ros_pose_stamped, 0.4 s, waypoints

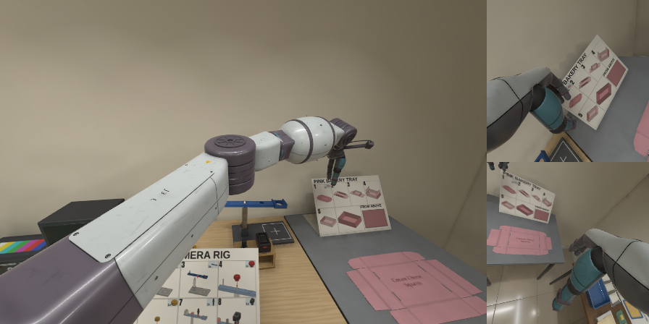R 619 -607 1245, 0 0 -100, 100 0 0, 119, tips 21 -13 152, 30 130 154, 6 130 155. L 1023 -51 1151, 0 0 -100, -100 -1 0, 47, tips 21 -24 153, 29 -92 155, 6 -92 154. Base. Head 24 17. Camera 217 38 1450, 87 39 -30, 41 -91 0
right_pose: {position: {x: 0.6191, y: -0.6069, z: 1.2455}, orientation: {x: -0.707, y: -0.707, z: 0.000, w: 0.001}}
right_gripper: {position: 0.1190}
right_thumb: {thumb_x: 0.0213, thumb_y: -0.0135, thumb_z: 0.1519}
right_index: {index_x: 0.0300, index_y: 0.1296, index_z: 0.1536}
right_middle: {middle_x: 0.0057, middle_y: 0.1302, middle_z: 0.1545}
left_pose: {position: {x: 1.0232, y: -0.0514, z: 1.1511}, orientation: {x: 0.711, y: -0.704, z: 0.001, w: 0.002}}
left_gripper: {position: 0.0473}
left_thumb: {thumb_x: 0.0208, thumb_y: -0.0239, thumb_z: 0.1530}
left_index: {index_x: 0.0294, index_y: -0.0915, index_z: 0.1549}
left_middle: {middle_x: 0.0058, middle_y: -0.0917, middle_z: 0.1543}
base: {forward: 0.0000, left: 0.0000, turn_left: 0.000}
head: {pan: 0.423, tilt: 0.304}

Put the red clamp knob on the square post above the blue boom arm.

right_pose: {position: {x: 0.6188, y: -0.6071, z: 1.2453}, orientation: {x: -0.707, y: -0.707, z: 0.000, w: 0.001}}
left_pose: {position: {x: 1.0172, y: -0.0431, z: 1.1482}, orientation: {x: 0.717, y: -0.697, z: 0.001, w: 0.002}}
left_gripper: {position: 0.0492}
left_thumb: {thumb_x: 0.0210, thumb_y: -0.0235, thumb_z: 0.1527}
left_index: {index_x: 0.0294, index_y: -0.0935, index_z: 0.1549}
left_middle: {middle_x: 0.0058, middle_y: -0.0937, middle_z: 0.1543}
base: {forward: 0.0001, left: -0.0002, turn_left: 0.000}
head: {pan: 0.428, tilt: 0.302}
